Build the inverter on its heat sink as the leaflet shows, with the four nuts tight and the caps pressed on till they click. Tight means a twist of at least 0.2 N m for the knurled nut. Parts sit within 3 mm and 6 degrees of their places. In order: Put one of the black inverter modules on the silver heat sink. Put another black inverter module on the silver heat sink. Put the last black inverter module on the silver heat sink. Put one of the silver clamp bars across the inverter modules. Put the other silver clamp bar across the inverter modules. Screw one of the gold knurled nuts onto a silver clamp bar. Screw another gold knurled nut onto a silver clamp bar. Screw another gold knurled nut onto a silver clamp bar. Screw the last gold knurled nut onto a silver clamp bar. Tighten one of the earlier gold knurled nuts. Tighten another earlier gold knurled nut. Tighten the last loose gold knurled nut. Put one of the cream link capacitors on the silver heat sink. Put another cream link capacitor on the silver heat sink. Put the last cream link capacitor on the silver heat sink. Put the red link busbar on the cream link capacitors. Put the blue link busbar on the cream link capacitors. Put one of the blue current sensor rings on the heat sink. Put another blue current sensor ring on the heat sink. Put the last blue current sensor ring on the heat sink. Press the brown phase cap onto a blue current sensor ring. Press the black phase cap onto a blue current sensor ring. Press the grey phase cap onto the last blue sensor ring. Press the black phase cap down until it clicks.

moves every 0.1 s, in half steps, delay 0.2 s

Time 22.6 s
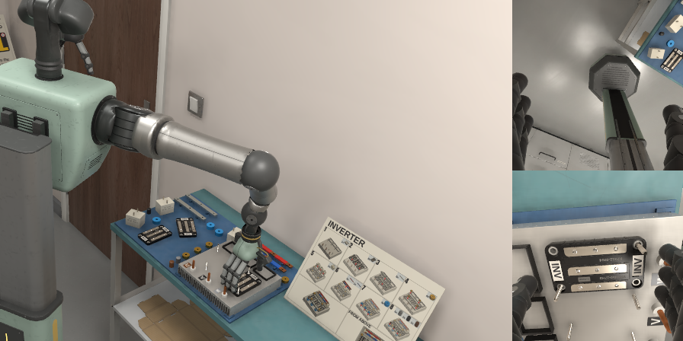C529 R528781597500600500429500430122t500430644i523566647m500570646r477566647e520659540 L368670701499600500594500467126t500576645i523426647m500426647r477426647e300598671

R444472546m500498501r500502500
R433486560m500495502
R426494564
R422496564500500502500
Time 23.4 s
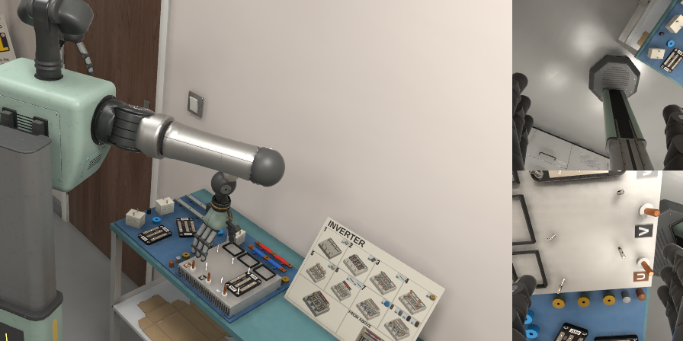C529 R500773620500600500428500430123t500429645i523569647m500570647r477569647e527666562 L368670701499600500594501467126t500576645i523426647m500426647r477426647e300598671

R420502563
R419504565
R419506565
R419508565
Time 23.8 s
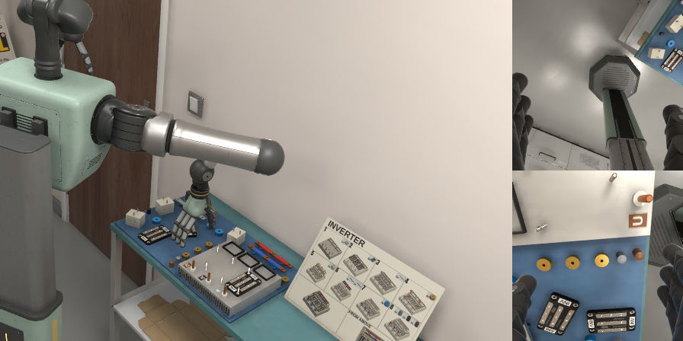C529 R482774635500600500428500430123t500429645i523569647m500569647r477569647e527672586 L368670701499600500594500467126t500576645i523426647m500426647r477426647e300598671

R422508564e467522612
R422508564e457516612
R422508562e451502610
R429512557e450502596
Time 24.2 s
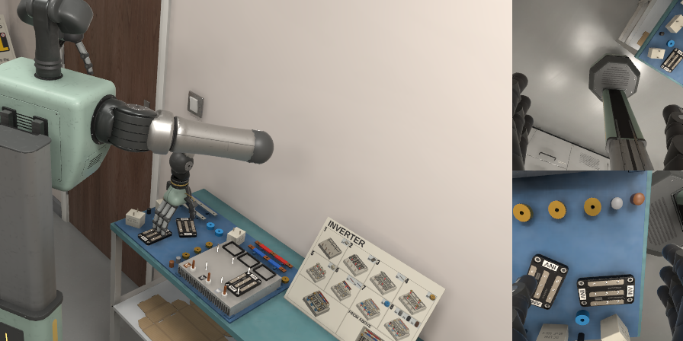C529 R465776650500600500428500430123t500429645i523569647m500569647r477569647e520677611 L368670701499600500594500467126t500576645i523426647m500426647r477426647e300598671

R439520549
R457532532
R474544519
R491550506
